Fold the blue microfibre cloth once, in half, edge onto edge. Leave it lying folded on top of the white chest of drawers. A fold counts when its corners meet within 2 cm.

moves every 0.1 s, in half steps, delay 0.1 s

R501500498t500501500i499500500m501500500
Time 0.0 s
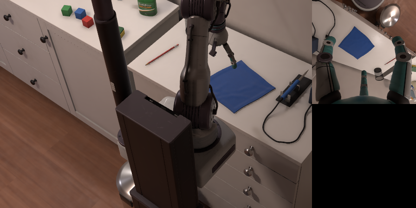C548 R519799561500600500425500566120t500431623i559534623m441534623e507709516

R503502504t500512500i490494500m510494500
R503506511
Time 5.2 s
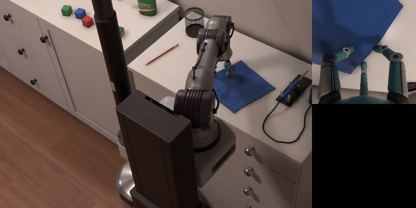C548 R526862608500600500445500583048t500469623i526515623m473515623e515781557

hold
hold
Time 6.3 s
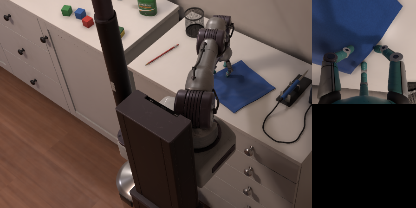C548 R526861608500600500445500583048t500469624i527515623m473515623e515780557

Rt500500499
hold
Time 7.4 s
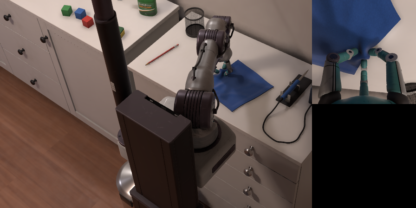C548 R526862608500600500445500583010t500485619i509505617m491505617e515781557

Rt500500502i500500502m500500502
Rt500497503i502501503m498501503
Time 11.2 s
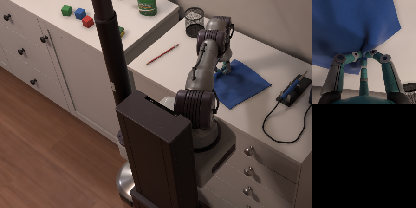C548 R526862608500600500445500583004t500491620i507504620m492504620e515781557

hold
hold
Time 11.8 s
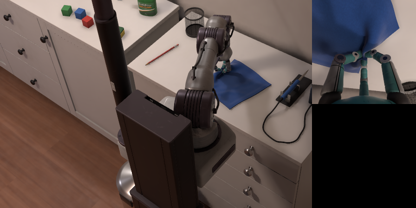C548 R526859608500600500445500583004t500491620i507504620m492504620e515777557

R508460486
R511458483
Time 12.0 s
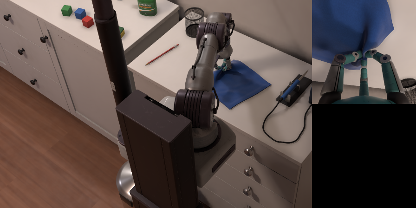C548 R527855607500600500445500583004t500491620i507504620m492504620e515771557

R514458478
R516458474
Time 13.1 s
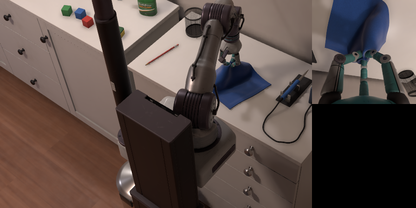C548 R533843597500600500445500583004t500491620i507504620m492504620e520752552

hold
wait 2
R512500482
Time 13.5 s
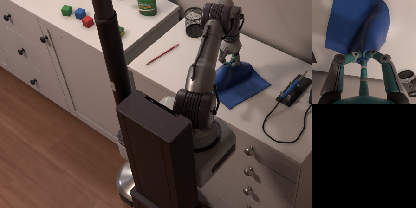C548 R533843597500600500445500583004t500491620i507504620m492504620e520752552

R522502467
R524506463
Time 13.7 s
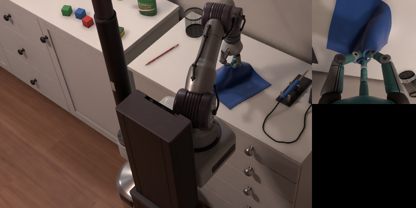C548 R536843594500600500445500583004t500491620i507504620m492504620e521750551

R522512464
R521518466
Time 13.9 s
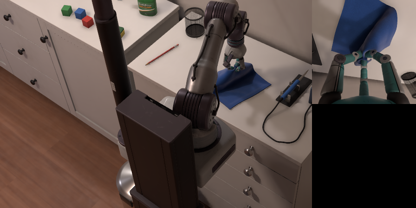C548 R538845590500600500445500583004t500491620i507504620m492504620e523749550

R521520468
R518524471
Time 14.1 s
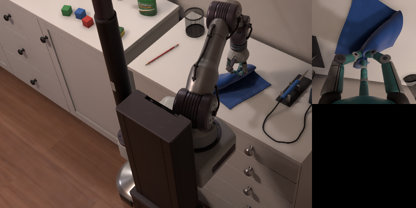C548 R540847587500600500445500583004t500491620i507504620m492504620e525749549

R516526474
R511528479
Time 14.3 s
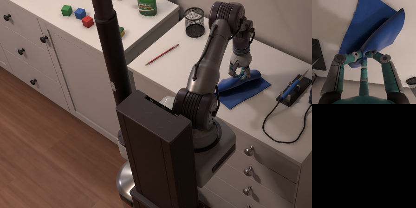C548 R542850584500600500445500583004t500491620i507504620m492504620e527750549

R509532482
R507538488
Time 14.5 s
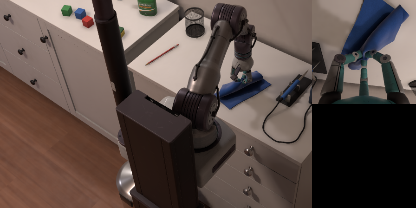C548 R543854583500600500445500583004t500491620i507504620m492504620e528752549

R502538492
R500524496
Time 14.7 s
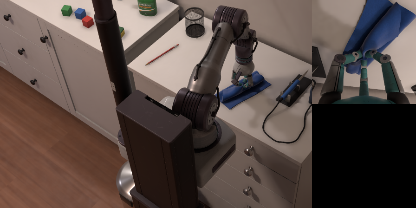C548 R543858582500600500445500583004t500491620i507504620m492504620e529756550

hold
hold
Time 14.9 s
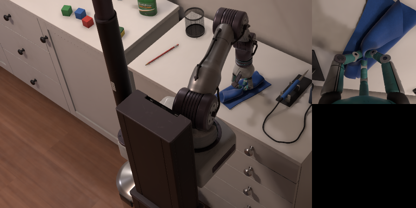C548 R543859582500600500445500583004t500491620i507504620m492504620e529757550

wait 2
R498496499
R497494501
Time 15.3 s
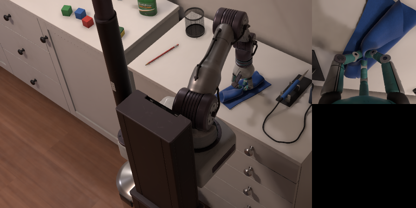C548 R543859582500600500445500583004t500491620i507504620m492504620e529756550

R495494504
R494496508
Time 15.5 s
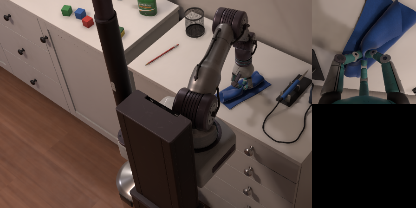C548 R543858583500600500445500583004t500491620i507504620m492504620e528756550

R493502510
R493506510
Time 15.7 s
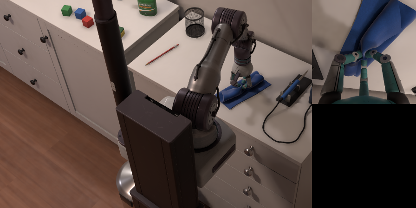C548 R542859584500600500445500583004t500491620i507504620m492504620e527757551

R494508508
R493506505
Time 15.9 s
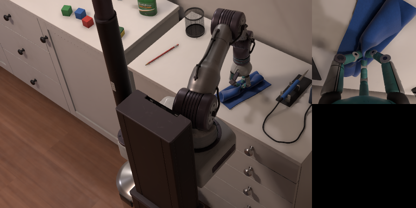C548 R541860585500600500445500583004t500491620i507504620m492504620e527758551

hold
hold
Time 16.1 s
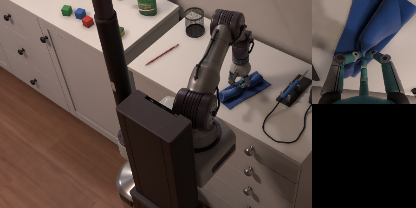C548 R541860585500600500445500583004t500491620i507504620m492504620e526759551

hold
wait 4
R499488502
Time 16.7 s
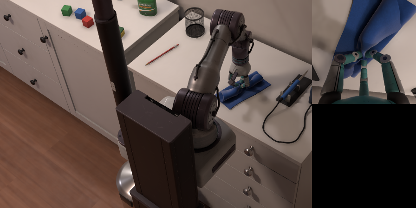C548 R541860585500600500445500583004t500491620i507504620m492504620e526759551

R497474505
R493466512
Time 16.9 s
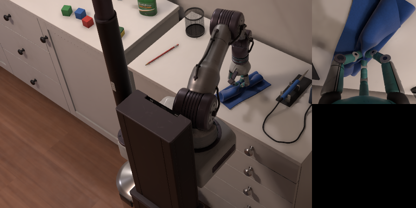C548 R540858586500600500445500583004t500491620i507504620m492504620e526757551

R488466518
R484468526
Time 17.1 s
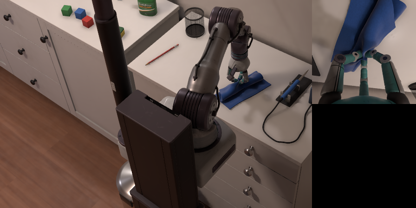C548 R539854588500600500445500583004t500491620i507504620m492504620e525755551

R481472531
R479480532
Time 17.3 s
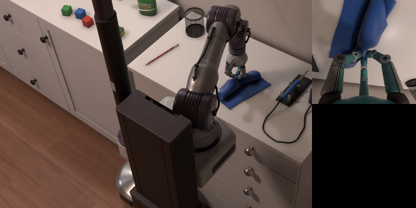C548 R537851592500600500445500583004t500491620i507504620m492504620e523755552

R477488531
R481494526
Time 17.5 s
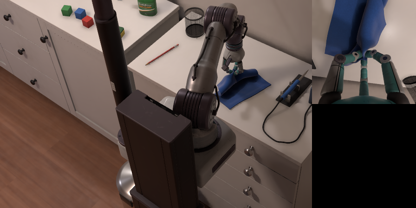C548 R535850596500600500445500583004t500491620i507504620m492504620e521756553

R485500519
R492502511
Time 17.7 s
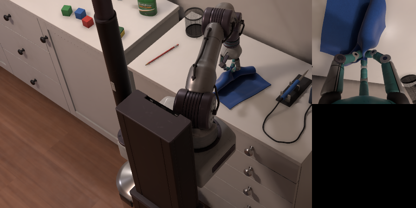C548 R533850598500600500445500583004t500491620i507504620m492504620e520758554

hold
hold
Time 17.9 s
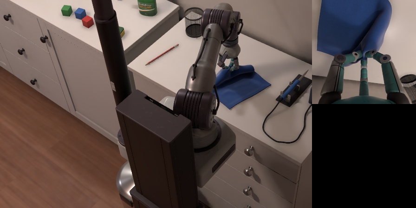C548 R533850599500600500445500583004t500491620i507504620m492504620e519759554

R500498496
hold
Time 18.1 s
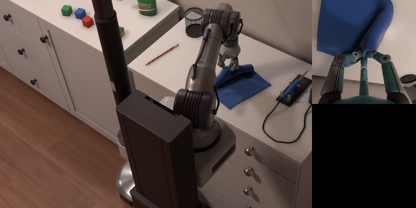C548 R533850599500600500445500583004t500491620i507504620m492504620e519759554

hold
hold
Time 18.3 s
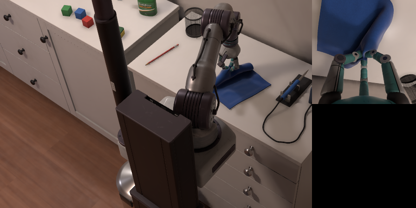C548 R533850599500600500445500583004t500491620i507504620m492504620e519759554

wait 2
R504496488
R510496478
R517498468
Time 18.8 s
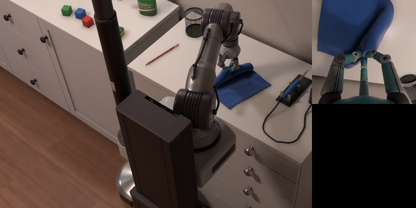C548 R533850597500600500445500583004t500491620i507504620m492504620e520757553

R522504464
R522510464
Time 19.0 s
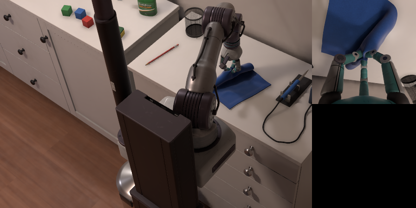C548 R535850594500600500445500583004t500491620i507504620m492504620e522755552

R521516466
R518520466
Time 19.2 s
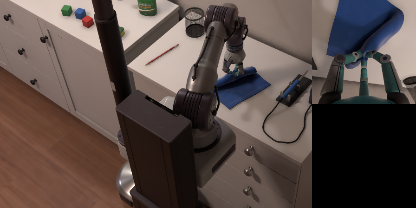C548 R537851590500600500445500583004t500491620i507504620m492504620e524754551

R517524468
R514526474
